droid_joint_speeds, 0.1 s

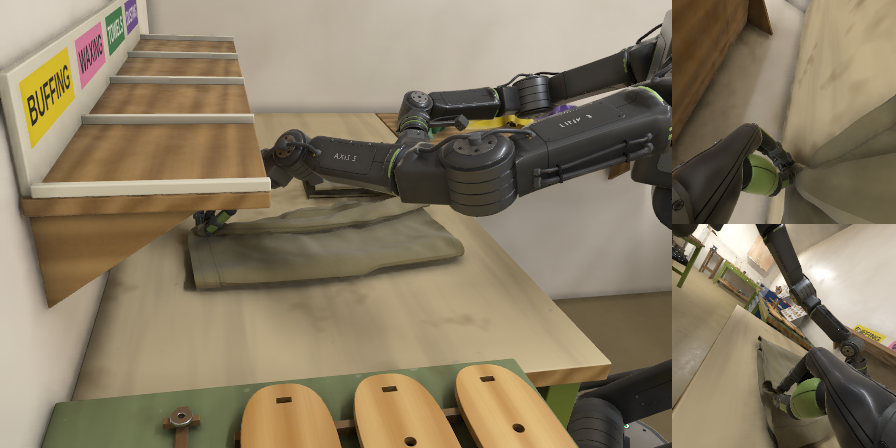R joints 60 19 -69 68 124 -66 -81, 460 54 41, -15 44 -88, -29 84 47, 0, tips 14 37 125, 17 51 126, 6 45 63, -10 43 56, -22 42 51. L joints 65 36 -69 51 34 -32 11, 739 373 35, 35 38 -85, -92 30 -25, 0, tips 15 -36 126, 24 -50 126, 7 -50 127, -10 -43 56, -22 -42 51. Torso joints 378. Base. Camera 179 1081 477, 36 -82 -44, -90 -43 5

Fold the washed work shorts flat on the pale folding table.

[0.00, 0.00, 0.00, 0.00, 0.00, 0.00, 0.00, 1.00, 0.000, 0.000, 0.000, 0.000, 0.000, 0.000, 0.000, 0.000, 0.000, 0.000, 0.000, 0.000, 0.000, 0.000, 0.000, 0.02, -0.02, -0.01, -0.09, 0.19, 0.05, -0.13, 1.00, 0.000, 0.000, 0.000, 0.000, 0.000, 0.000, 0.000, 0.000, 0.000, 0.000, 0.000, 0.000, 0.000, 0.000, 0.000, 0.000, 0.000, 0.000, 0.00]
